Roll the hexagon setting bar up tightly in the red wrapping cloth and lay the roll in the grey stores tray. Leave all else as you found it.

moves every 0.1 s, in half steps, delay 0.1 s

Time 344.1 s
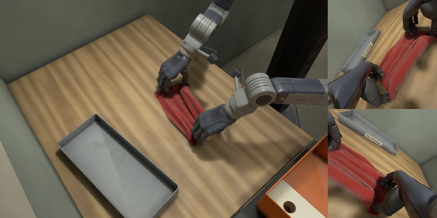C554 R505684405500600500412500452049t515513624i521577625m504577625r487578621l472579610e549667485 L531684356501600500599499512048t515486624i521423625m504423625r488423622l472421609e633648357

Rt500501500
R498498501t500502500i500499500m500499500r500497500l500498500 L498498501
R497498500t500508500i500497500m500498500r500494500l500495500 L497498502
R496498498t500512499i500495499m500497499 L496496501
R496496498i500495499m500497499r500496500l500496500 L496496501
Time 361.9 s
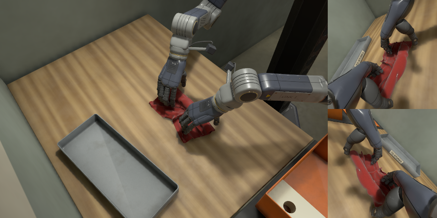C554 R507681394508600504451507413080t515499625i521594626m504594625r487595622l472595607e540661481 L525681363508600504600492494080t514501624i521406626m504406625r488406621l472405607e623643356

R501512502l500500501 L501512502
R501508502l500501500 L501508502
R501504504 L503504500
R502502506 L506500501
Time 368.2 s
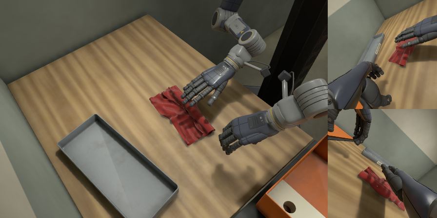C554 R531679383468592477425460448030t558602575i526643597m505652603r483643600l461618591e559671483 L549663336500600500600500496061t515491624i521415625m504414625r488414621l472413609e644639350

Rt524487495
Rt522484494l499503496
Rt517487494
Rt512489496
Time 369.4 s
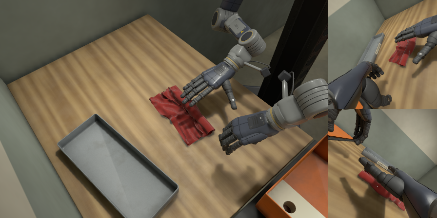C554 R531679383468592477425460448081t614552557i526643597m504653602r483645598l461621588e559671483 L549663336500600500600500496061t515491624i521415625m504414625r488414621l472413609e644639350

R500532503t506481491l499503496
R500550503t504483492
R501556502t503485492l500503496
R502552503t501490495l500503496
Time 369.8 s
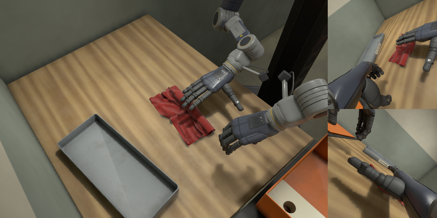C554 R531685383468592477425460448096t622529546i526643597m504653602r483645598l460622587e561672485 L549663336500600500600500496061t515491624i521415625m504414625r488415621l472413609e644639350

R501544504
R500538503l499503496
R500532503
R500524503
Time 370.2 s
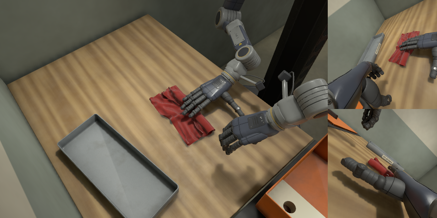C554 R531696383468592477425460447096t623520542i526643597m504653602r483645598l460623585e563673487 L549663336500600500600500496061t515491624i521415625m504414625r488415621l472413609e644639350

hold
hold
hold
hold
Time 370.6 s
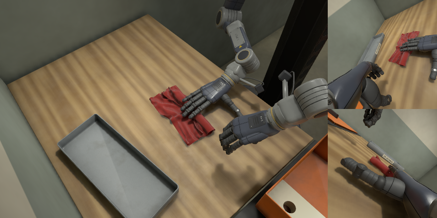C554 R531698383466591476426458448096t623519541i526646594m504653602r483646597l460627580e564673488 L549663336500600500600500496061t515491624i521415625m504414625r488415621l472413609e644639350

R500510503
R496508501
R490508497
R485508494
R480508490
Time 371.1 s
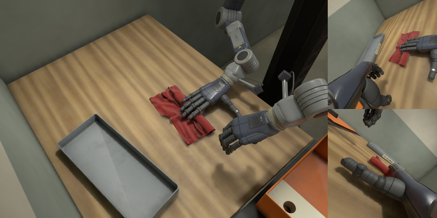C554 R530698382466591476426458448096t623519541i526646595m504653602r483645597l460627580e563673487 L549663336500600500600500496061t515491624i521415625m504414625r488415621l472413609e644639350

R477508487
R473510485
R470510485
R474510487
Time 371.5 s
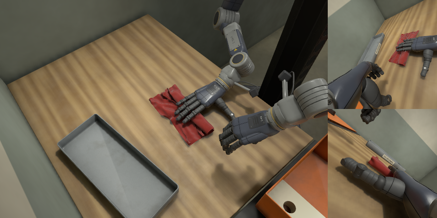C554 R525698379466591477426459448096t623519541i526644596m504653602r483645597l459627580e560671484 L549663336500600500600500496061t515491624i521415625m504414625r488414621l472413609e644639350

R484510492
R494508499501500494500
hold
hold
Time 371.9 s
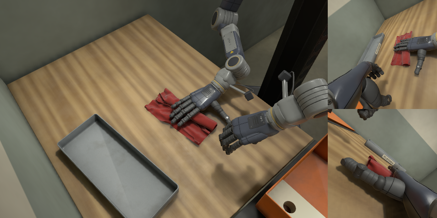C554 R522698377466591477425459448096t623519541i526644597m504653602r483645597l459627580e558670482 L549663336500600500600500496061t515491624i521415625m504414625r488415621l472413609e644639350

hold
hold
R501484504
R505466509501498494500
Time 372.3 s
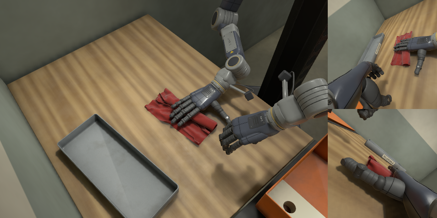C554 R522698377466591477425459448096t623519541i526644597m504653602r483645597l459627580e558670482 L549663336500600500600500496061t515491624i521415625m504414625r488414621l472413609e644639350

R513446520500492497500l500499501
R523440535499482498500
R524456537499480498500
R513482523500488500500l500502497
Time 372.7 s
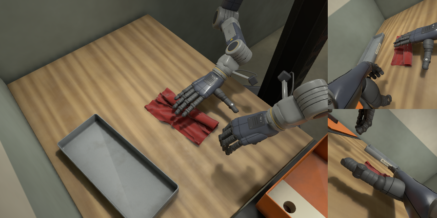C554 R525687382470592474429460441096t623519541i526644597m504653602r483645597l460623585e560672486 L549663336500600500600500496061t515491624i521415625m504414625r488414621l472413609e644639350

hold
hold
hold
hold
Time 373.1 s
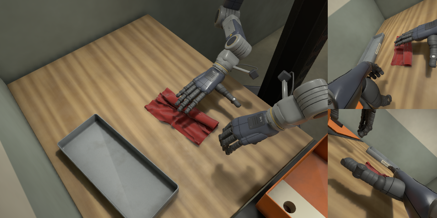C554 R526686383471592474432461439096t623519541i526644597m504653602r483645597l460623585e562673489 L549663336500600500600500496061t515491624i521415625m504414625r488414621l472413609e644639350

R513490520500490500500
R523482535500478500500
R525480539498476501500
R522482531497482500500
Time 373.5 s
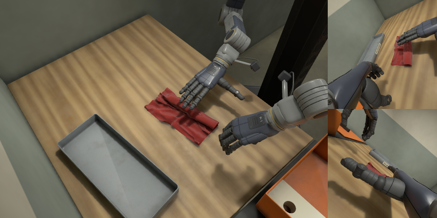C554 R530684388474592471438461432096t623519541i526644597m504653602r483645597l460623585e567674494 L549663336500600500600500496061t515491624i521415625m504414625r488414621l472413609e644639350

R512490519499490498500
hold
hold
hold
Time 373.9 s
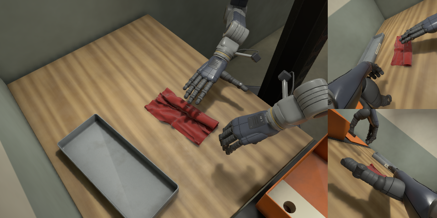C554 R532682391476592468443460428096t623519541i526644597m504653602r483645597l460624585e573675498 L549663336500600500600500496061t515491624i521415625m504414625r488415621l472413609e644639350

R491514492
R484530482500502500500
R480540480
R482542481500502500500
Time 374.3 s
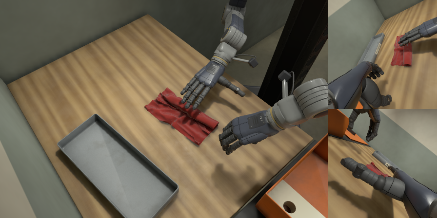C554 R529687388476592469442461428096t623519541i526644597m504653602r483645597l460624584e571675497 L549663336500600500600500496061t515491624i521415625m504414625r488415621l472413609e644639350

R489538489
R496534498
R501532502
R502528503
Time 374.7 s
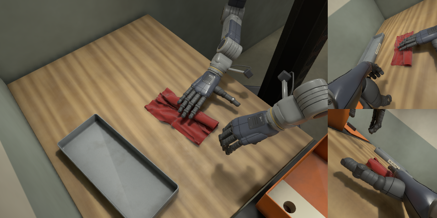C554 R527696386475592469442461429096t623519541i526644597m504653602r483645597l460624584e570675496 L549663336500600500600500496061t515491624i521415625m504414625r488415621l472413609e644639350

R502518503
Rl499501499
Rl499501498
Rl499500500
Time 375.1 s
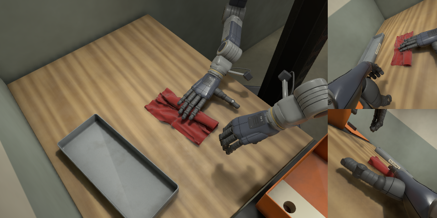C554 R527698386474591468442459429096t623519541i526645595m504653602r483645597l460626581e571675497 L549663336500600500600500496061t515491624i521415625m504414625r488414621l472413609e644639350

Rl500499501
R500508503i501498502
R496508498l501498503
R492508493l501496505
R489508489
